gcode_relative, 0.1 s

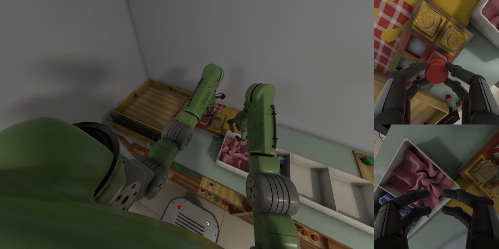R 527 -49 135, -1 0 -100, 74 67 -1, 21, tips 18 -19 130, 18 19 131, -18 18 130, -18 -18 131. L 601 152 121, -2 1 -100, -84 -54 1, 30, tips 18 23 146, 18 -23 146, -18 -23 146, -18 23 146. Base. Head 26 53. Camera 101 33 676, 54 26 -80, 43 -90 0

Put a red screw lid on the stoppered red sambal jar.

T1 G91 G1 X0.0 Y0.0 Z0.0 A0.0 B0.0 C0.0 S21.5
T2 G91 G1 X-0.1 Y0.0 Z-2.6 A0.0 B0.0 C-2.5 S15.5
